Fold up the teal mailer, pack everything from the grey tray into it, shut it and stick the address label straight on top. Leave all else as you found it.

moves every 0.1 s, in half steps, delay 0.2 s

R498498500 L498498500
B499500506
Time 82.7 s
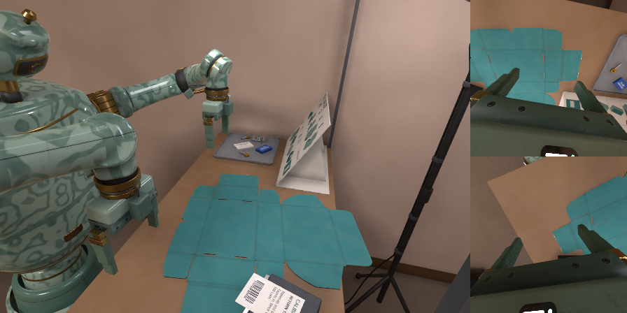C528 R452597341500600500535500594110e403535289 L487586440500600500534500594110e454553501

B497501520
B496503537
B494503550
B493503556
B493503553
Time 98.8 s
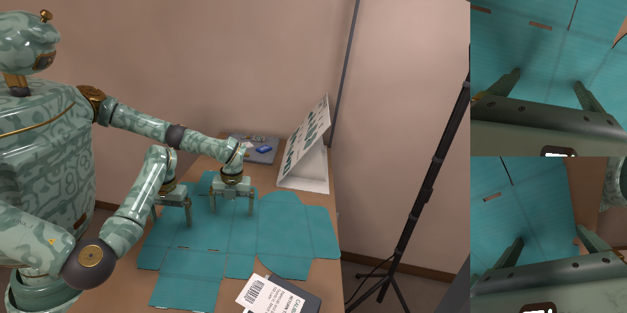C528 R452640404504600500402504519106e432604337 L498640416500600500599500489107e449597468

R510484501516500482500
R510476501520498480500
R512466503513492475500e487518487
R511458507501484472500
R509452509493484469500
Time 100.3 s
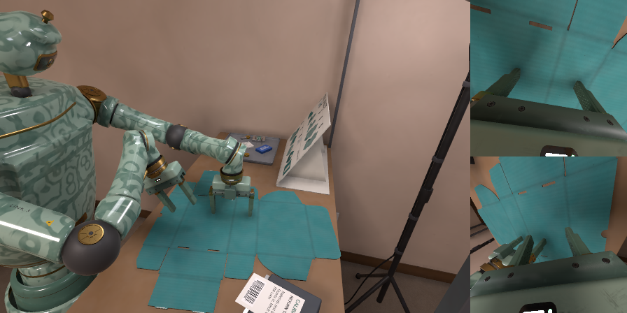C528 R464623401548588495413548510057e437591333 L498640416500600500599500489107e449597468

R523530476
R513520487
hold
hold
R500500500500500500491
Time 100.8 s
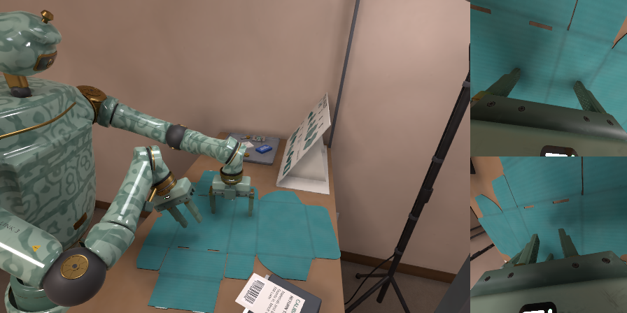C528 R471630392547588495413548510039e432599326 L498640416500600500599500489107e449597468

hold
hold
hold
R500498500500500502500
R492484501501500508500
R482468500502500516495
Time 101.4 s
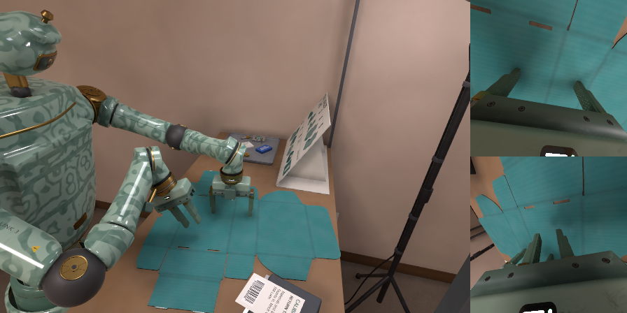C528 R471630392548588495413548510030e432599326 L498640416500600500599500489107e449597468

R467452492503500525500
R453446485503500530493
R442450475502502532500
R441462469505508531497e502446466
R453478473505518523500
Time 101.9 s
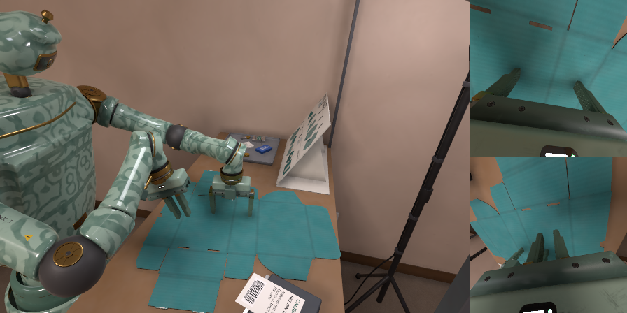C528 R463619390529596498405529511020e436583322 L498640416500600500599500489107e449597468

R470492479504528515497
R476498481503532508500
R478498481503534506497
R478498481503534508500
R480498482503534508500
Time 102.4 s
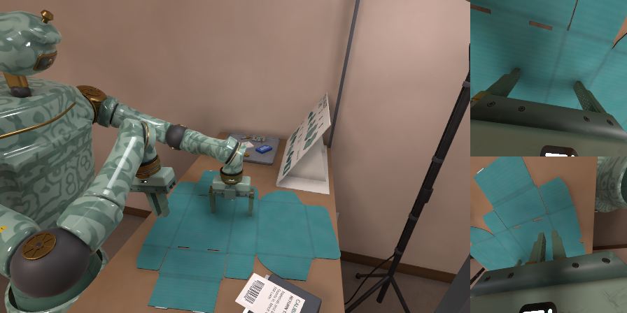C528 R452614383514599498407514534011e435575314 L498640416500600500599500489107e449597468

R478498479503534506500e490488479
R478500479503532506497
R478500477503532506500
R479500475503534506495
R478500477503534506500
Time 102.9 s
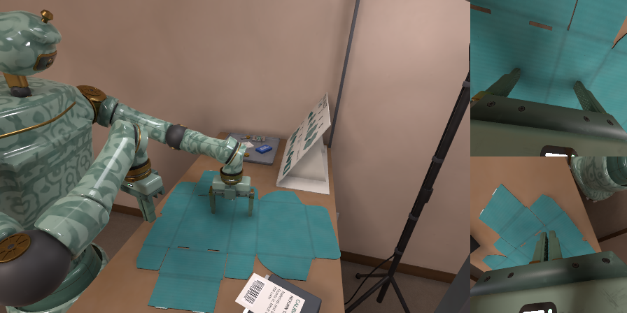C528 R446614378508600498420508559005e433572309 L498640416500600500599500489107e449597468

R480500480503532506500
R484500484503526506500
R487500487501520506500
R493500493
R498500500500502500500
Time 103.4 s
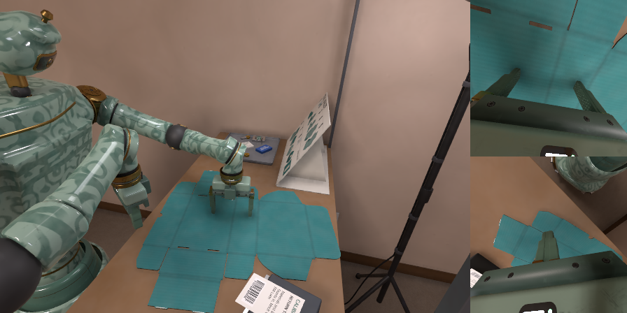C528 R440614372502600500441502581000e429568302 L498640416500600500599500489107e449597468

R502500500
hold
hold
hold
hold
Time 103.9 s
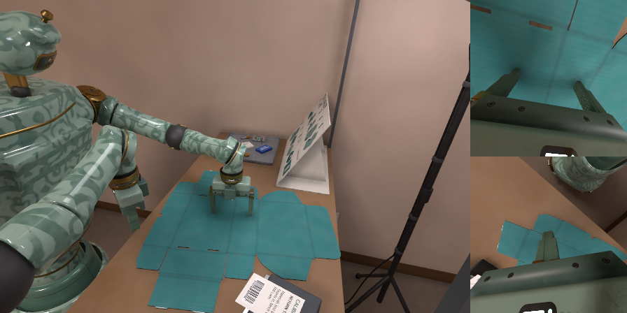C528 R439614371501600500445501583000e428568301 L498640416500600500599500489107e449597468

R504502500
hold
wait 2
R496498514500498500514e509504513
R495496526500494500521e515504524
R500498532500482500500
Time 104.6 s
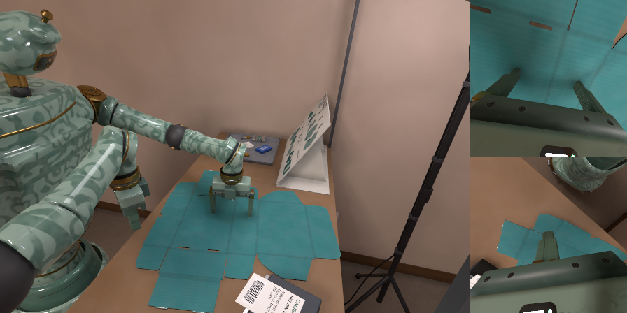C528 R440614372501600500445501583000e428568301 L498640416500600500599500489107e449597468

R508498537500470500519
R513500544498464498500
R517500548498462498519
R520502553500464498500
R520502555500464498519e520522557
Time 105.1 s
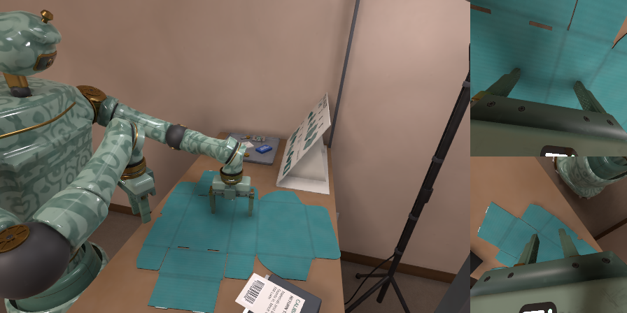C528 R441614382502600499426502568055e434569310 L498640416500600500599500489107e449597468

R520504555498464496500
R518506552498464496518
R517506546500464498500
R515510542500464498508
R516530538500474498500
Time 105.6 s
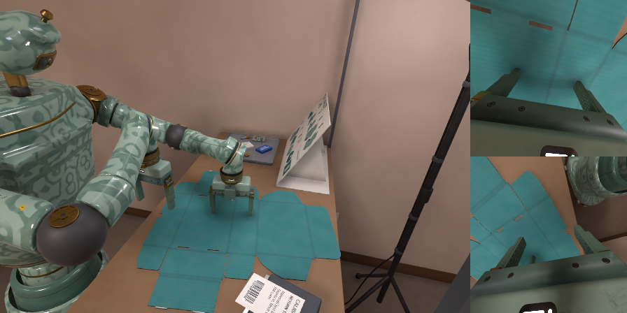C528 R446615397504600499408504538096e439573326 L498640416500600500599500489107e449597468

R514550534500484498500e496560536
R508560519500492498500
R500558504
R498536498
R500512500
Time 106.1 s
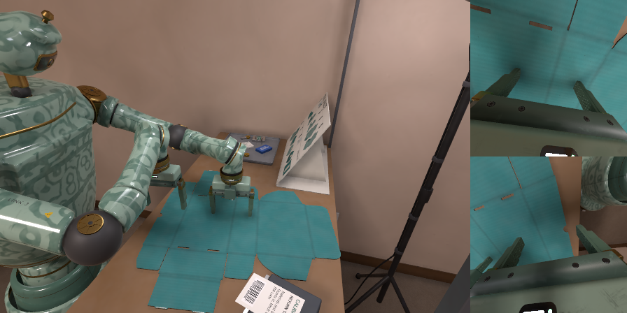C528 R449627405505600500402505520104e438588335 L498640416500600500599500489107e449597468

hold
hold
R504536498
R508568499e476564501
R508560499e475558503
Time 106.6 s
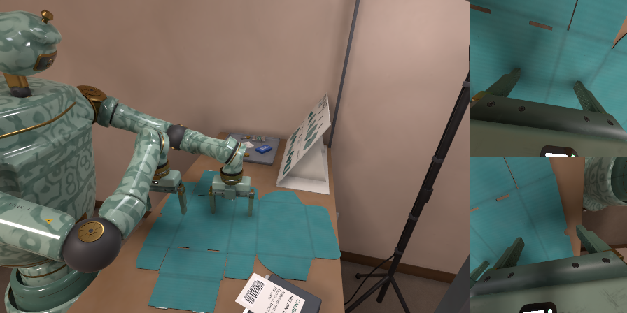C528 R449630405506600500402506520104e438589335 L498640416500600500599500489107e449597468

R508536501500498500500
R510516499
R512506499
R514506498
R516504498
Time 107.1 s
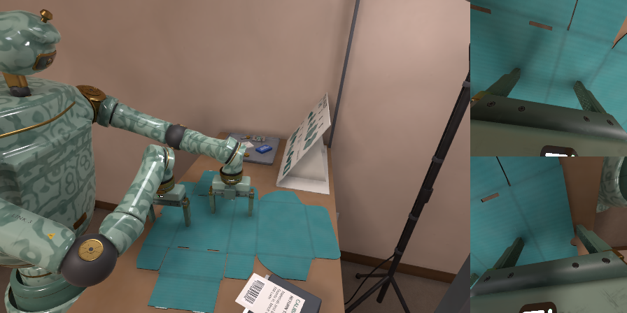C528 R451640405504600500402504520106e433600336 L498640416500600500599500489107e449597468

R514502498
R512500497501502494500
R513496495503502490500
R513492495508502487500
R515484496514500481500
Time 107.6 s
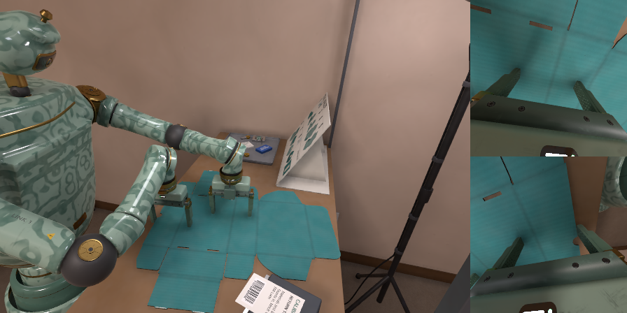C528 R452640404504600501402504519107e433600336 L498640416500600500599500489107e449597468

R516476498519496478500
R518466500511490473500
R518458502501484470500e502496496
R520452502494484467500
R522452502490490467494
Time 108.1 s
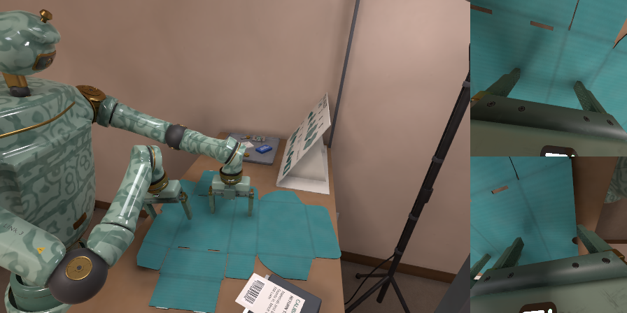C528 R453634405521597513403519514107e431603330 L498640416500600500599500489107e449597468

R526460499483500468500
R531468495481510474494
R537478494484514482500
R539488490487512488482
R539498476493508493500e500498496
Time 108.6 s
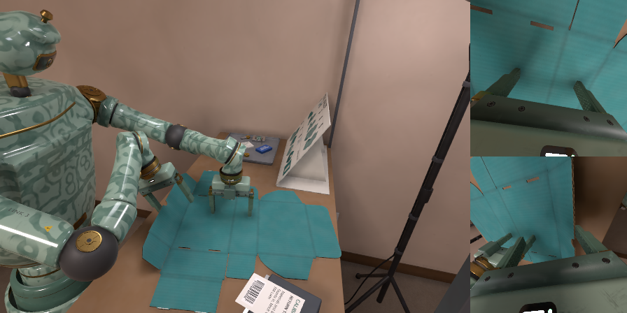C528 R458624405544590501410544508097e436593334 L498640416500600500599500489107e449597468

R537506462498504498477e489520473
R538516452e482530462
R540522450498500498482e478534461
R535530460
R527532473
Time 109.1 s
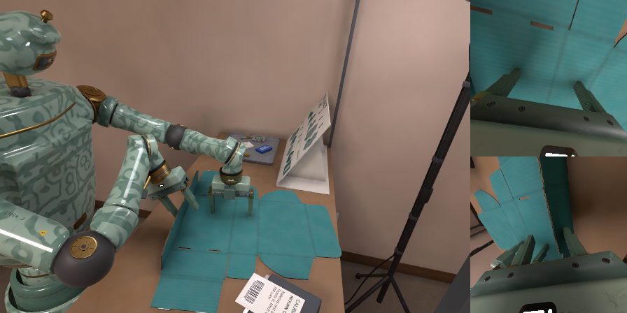C528 R467625397546589496412546510043e436593331 L498640416500600500599500489107e449597468

R516524484
R509512493
R504508496498500500491
R504506496
R507500495
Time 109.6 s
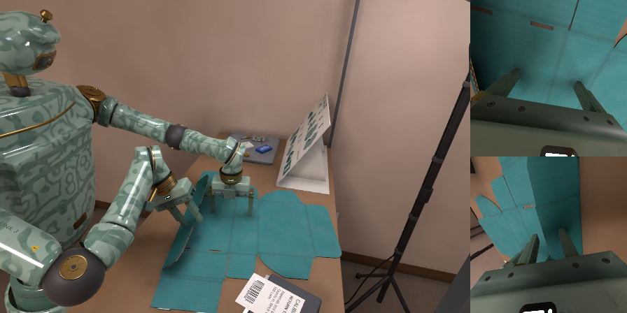C528 R471630392546589496412546510032e432599327 L498640416500600500599500489107e449597468

R498486496501502506500
R489470495502502514494
R469456490501500524500
R453446485503500530494
R444452476503502530500
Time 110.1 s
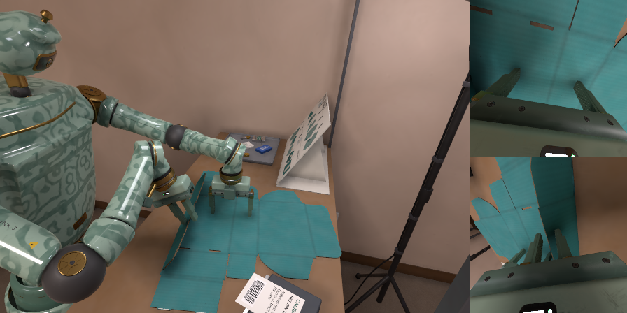C528 R468625391539592497409539511026e433596326 L498640416500600500599500489107e449597468

R445464470503506528497
R457476473504518521500
R470486479505530513497e497470475
R476494481505534511500e496480479
R478496481503534508497e494480479
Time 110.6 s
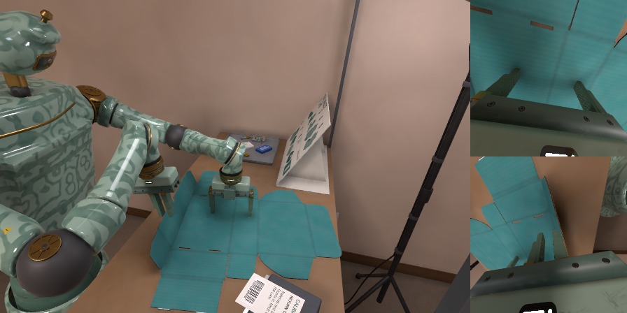C528 R455615385517599498404517521014e436579318 L498640416500600500599500489107e449597468

R478498479503534506500
R478498479503534506500
R478498479503532508500
R480498480503532508497
R480498480503534506500
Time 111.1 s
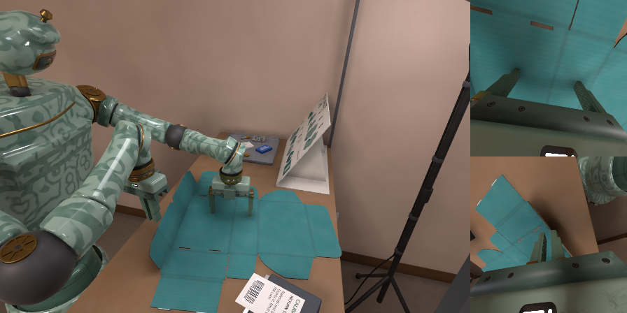C528 R448614379510599497415510551011e434574311 L498640416500600500599500489107e449597468

R480500480503534506495
R480502482503532506500
R482500482503530506500e487496476
R486498482503526506500e486498478
R488500485502520504500e490496483
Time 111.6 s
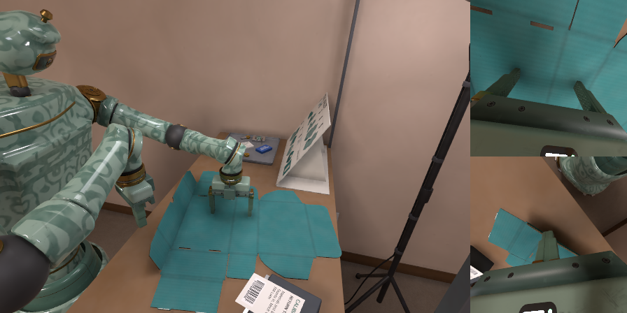C528 R442614374504600499435503576000e430569304 L498640416500600500599500489107e449597468

R495500491500512502500
hold
hold
hold
R509532495500498502500
R515564490502496502500
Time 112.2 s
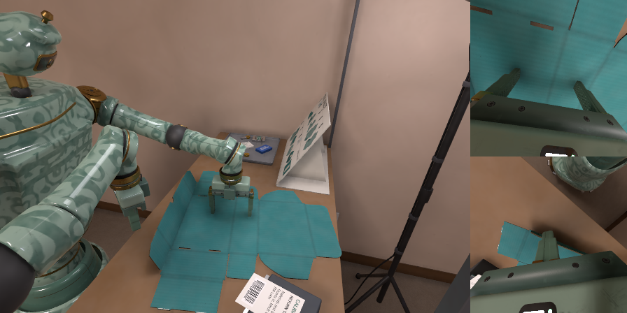C528 R440614371501600500445501584000e428568301 L498640416500600500599500489107e450597468

R513578489
R515578494500498498500e484568498
R535562490e486558502
R556544482
R562528485500506500500
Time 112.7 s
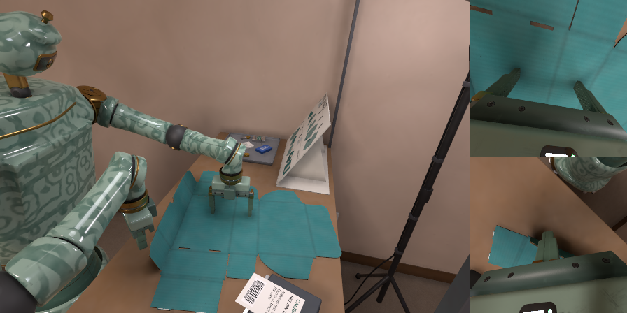C528 R443630369500600500443500583000e425582299 L498640416500600500599500489107e449597469

R557510494500514500500
R556500506500522498500
R555496514500530498500
R547496525500534500500
R541498533500534500500
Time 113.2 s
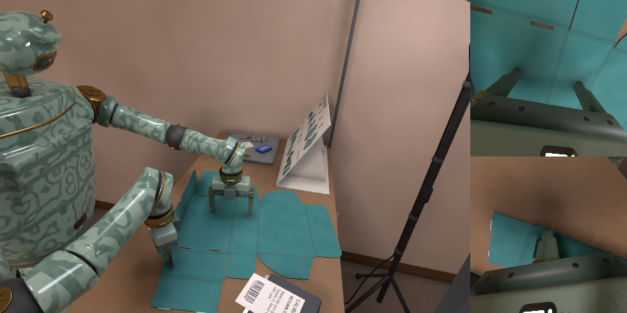C528 R458636367500600500452500588000e426586302 L498640416500600500599500489107e449597468

R534500542500534498500
R523500547500532498500e523498545
R510500551500532500500e521498545
R500498552500534500500e518492540
R486498549500532500500
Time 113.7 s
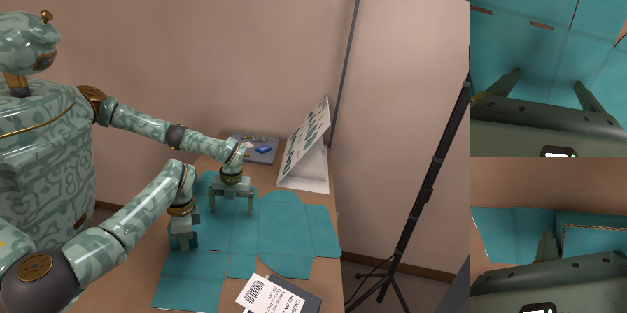C528 R468635376500600500482500598000e433584314 L498640416500600500599500489107e449597468

R479500544500530500500
R485500526500518500500
R497496508
R505478494502496500500
R510456485502490500500
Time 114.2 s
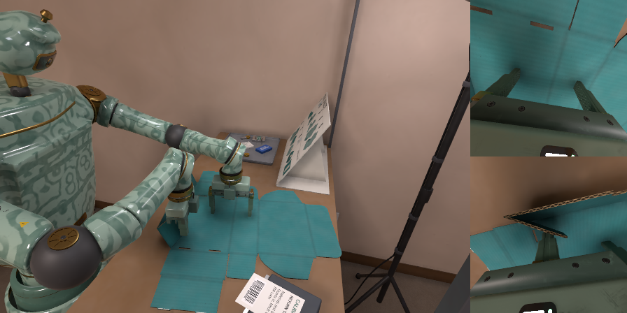C528 R464635388500600499510501600000e437581322 L498640416500600500599500489107e449597468

R519436476500484500500
R532426467500482500533
R551438459500494500500
R570462454500508502540e500484496
R584494453500514502539
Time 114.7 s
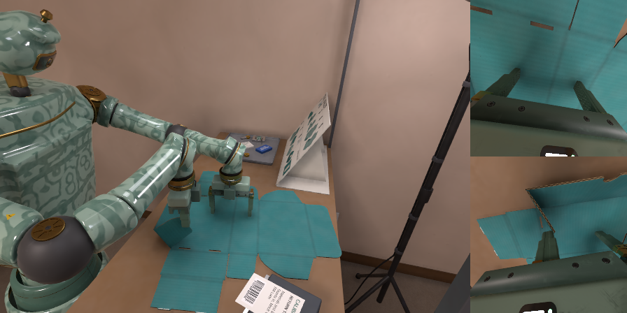C528 R470619382501600500499500600013e437571318 L498640416500600500599500489107e449597468

R589518458500514500540
R585538463504504498524
R576552468506494497524
R561550475504490496500
R546540483502492496500
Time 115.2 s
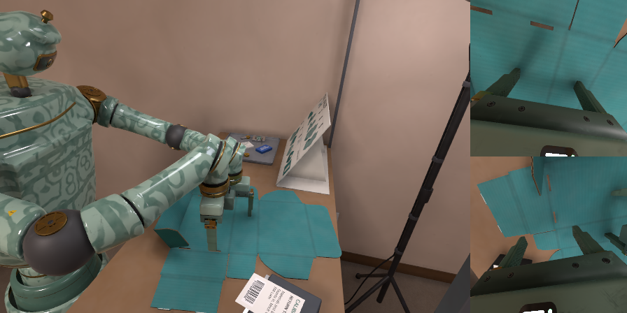C528 R490620371500600502507498600091e438574322 L498640416500600500599500489107e449597468

R525522493
R508510497
R502504500
hold
hold
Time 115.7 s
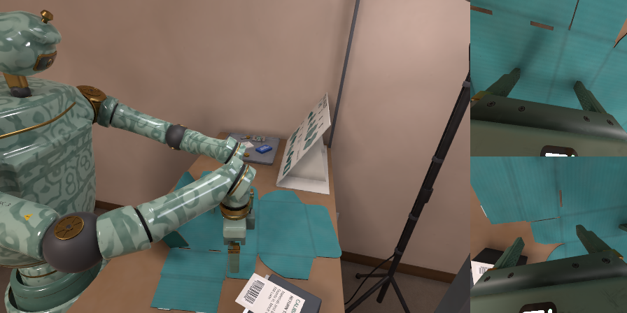C528 R500628367501600505501495600104e439579327 L498640416500600500599500489108e449597468

hold
hold
R502502500
hold
R502502502
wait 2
R500538502 L496526500
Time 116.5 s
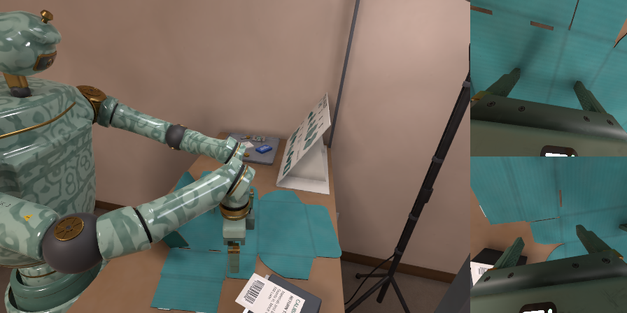C528 R500629367501600504501496600104e439579327 L498640416500600500599500489108e449597468

R499570506 L498526498
R499564506 L498524496
R502538504 L498524496
R503518506502500500500
R503508510
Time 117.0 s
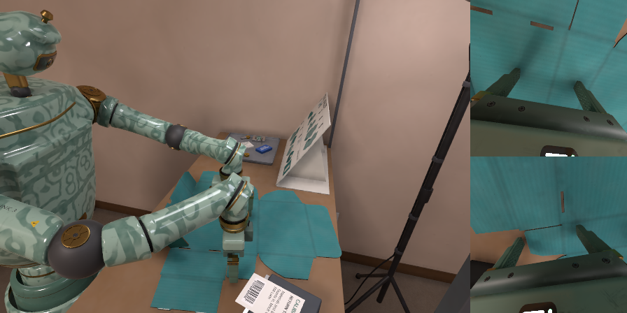C528 R500640368501600504501496600104e438585329 L498640416500600500599500489108e449597468

R502508514
R502508516
R503506512
R503504510
R503500510508498497500
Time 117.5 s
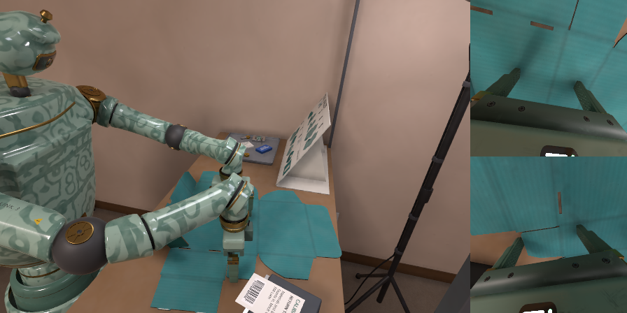C528 R500640369501600503502497600106e438585331 L498640416500600501599500489108e449597468

R505494511513498489500
R505486511516500482500
R505478511517504478500
R507466513524510483500
R508460515531516491500
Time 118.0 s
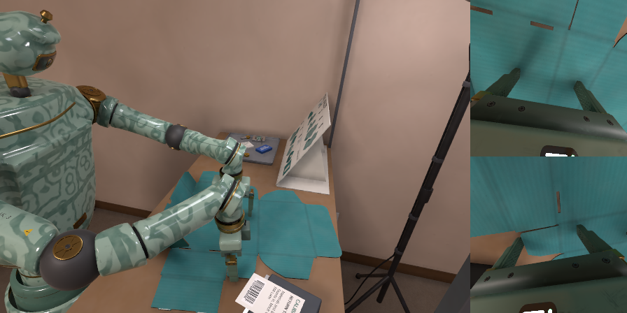C528 R500638370511599509502491600106e436586325 L498640416500600501599500489108e450597468

R510458519534516500500
R510458521536510504494
R505464527535500508500
R503474527531490512496
R503484528521486512500
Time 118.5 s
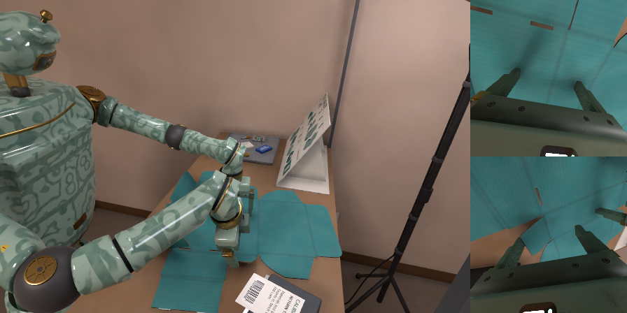C528 R502627373517593533513465593100e433586316 L498640416500600501599500489108e450597468

R504492533513488512482
R504496533505492507500
R505500531502498502478
R504512533
R506526535500500500482
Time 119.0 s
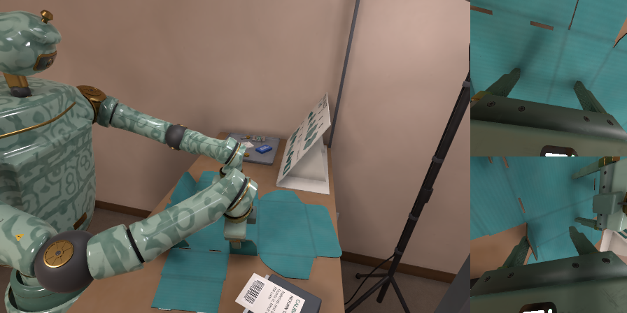C528 R502624382505589546509453588057e437585324 L498640416500600500599500489108e450597468

R504542535
R501548530500500500491
R501548524
R504540517
R503526508
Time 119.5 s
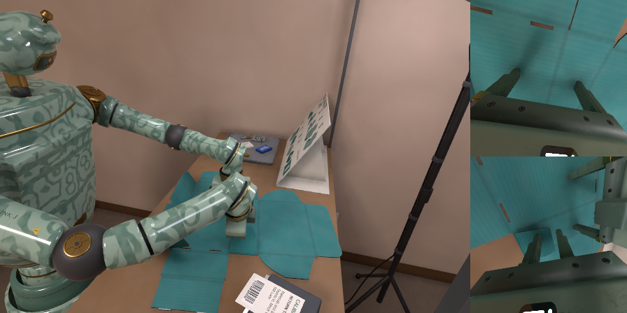C528 R503632390505589546508454588030e437588330 L498640416500600501599500489108e450597468

R502506500500500500505
R503484494496500500500
R500462484488500501513
R491434471482500502500
R479418457477500503514
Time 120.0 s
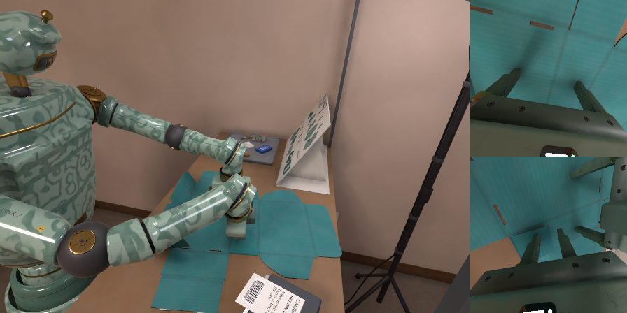C528 R503633391505590544508456589046e437589332 L498640416500600500599500489108e450597468

R462428445475500503500
R449444434475500503516
R444470425479500504500
R445492419483500504514
R443512413485500504500
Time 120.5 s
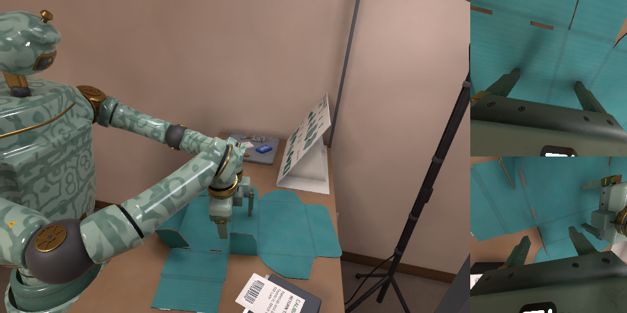C528 R493615377504597524509476597077e437577321 L498640416500600500599500489108e449597468

R445526413485498504509
R457544421485492504500
R466558426485488504504
R474554441490490503500
R481544456492492501500
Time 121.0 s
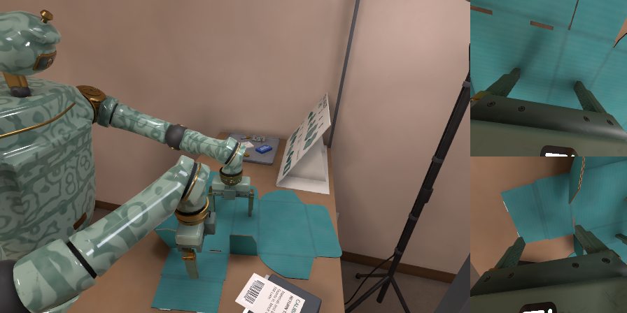C528 R479622355502599510506490599104e427577301 L498640416500600500599500489108e450597468

R491524477
R497508492498498502500
hold
R502502500
hold
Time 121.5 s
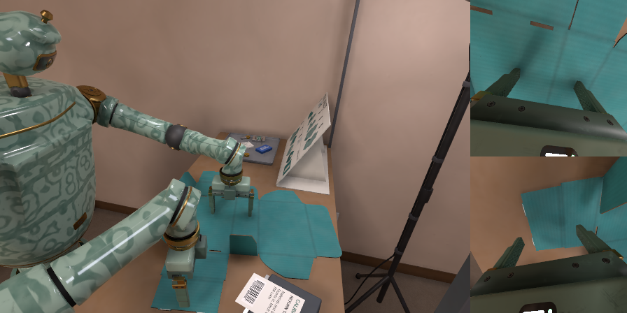C528 R475629347501600505501495600104e422581295 L498640416500600500599500489108e449597468

hold
R504502498
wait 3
R502538500
R502570500 L496524496
R504560500
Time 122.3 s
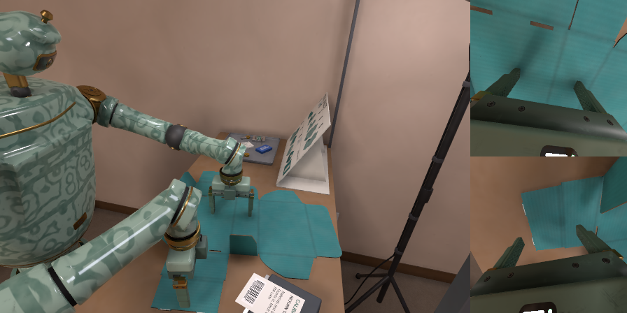C528 R475629347501600505501495600104e422581296 L498640416500600500599500489108e450597468

R506534505 L494524495
R505516509
R503510510
R505508513
R504508517
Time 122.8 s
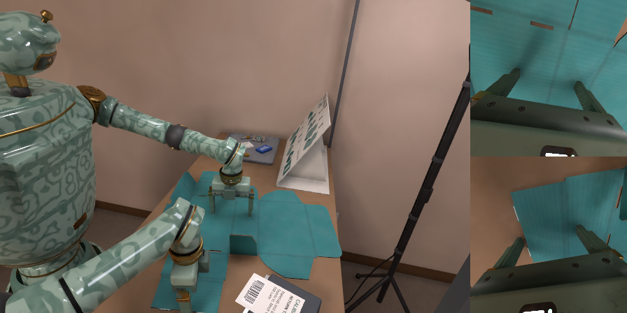C528 R476640348501600504501496600105e422588298 L498640416500600501599500489108e450597468

R504506515
R503504510
R503500508509498495500
R503494510513498489500
R503486510516500482500
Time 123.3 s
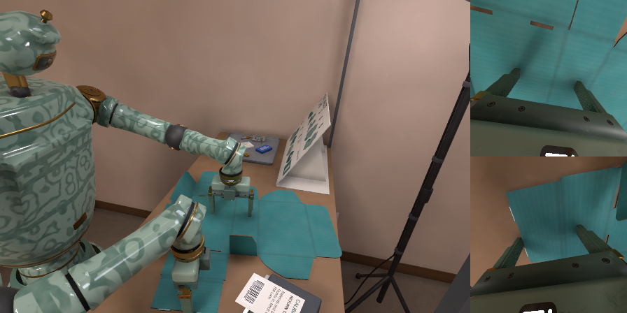C528 R476641349501600502502498600105e423587299 L498640415500600501599500489108e450597468

R503478510519504476500
R507468513524510483500e469512474
R510460515529516493500
R510456519534516500500
R509458523536510504494
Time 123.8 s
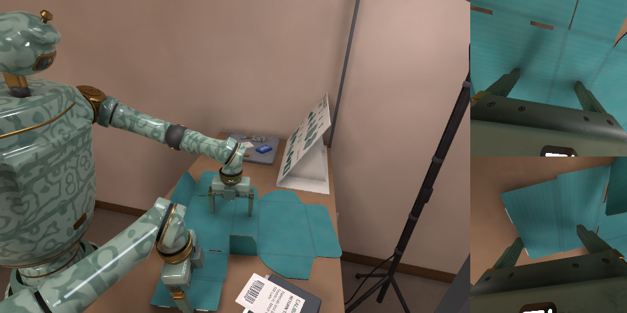C528 R476636349516598514505485599106e416590292 L498640415500600501599500489108e449597468

R505466529535498510500
R502470532533490512497
R504452537533486510500
R505432545531486508491
R508432555524492505500
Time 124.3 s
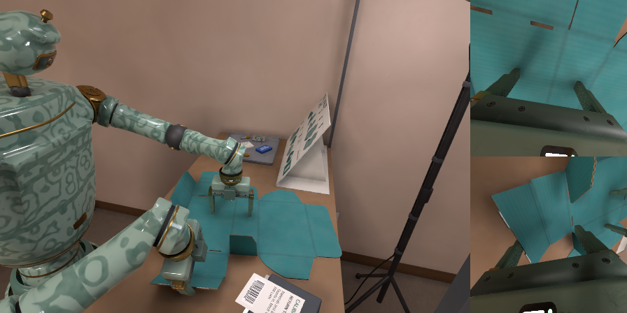C528 R478625354512591540512458590099e414589290 L498640415500600500599500489108e449597468

R509440561514498502480
R509454565508498499500
R507472563502498498487
R507486565498500500500
R506492569494500501492
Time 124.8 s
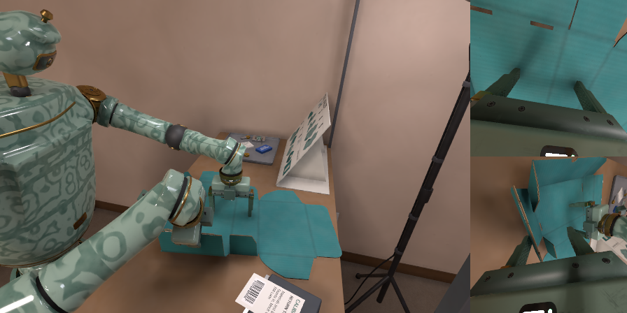C528 R479609369505583556508444582071e422584296 L498640415500600500599500489108e449597468

R506500575492500501500
R510506574490500501500
R507508547
R502500514496500500500
R499476488492500499500
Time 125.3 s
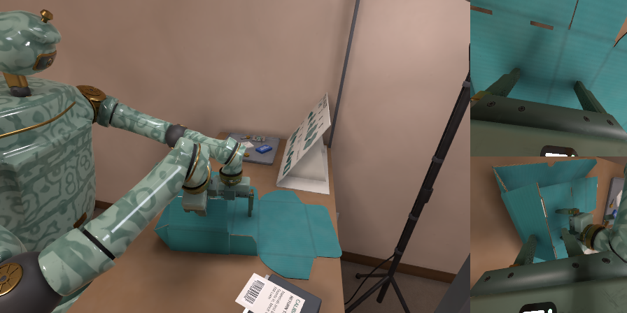C528 R481607388505586550508450586051e432580310 L498640415500600500599500489108e449597468

R499454474486500500500
R500444468484500502500
R499448472482500502515 L494518497500498500487
R502474482475500503500e512458521 L491486509500492500500
R505502494471500505522e516468536 L487452523498484500460
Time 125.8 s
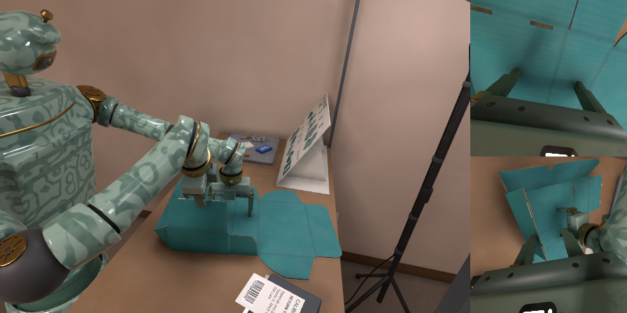C528 R480599386505591541508458591050e434571311 L498640415500600500599500489108e449597468

R504516504467500504500 L482430538498474500467
R503522512468500502514 L472434549500468500463
R505542531474500501500 L469438557500466502500
R509562549480500500513 L469442559500466502468
R510570555482500500500 L463450556500466502500
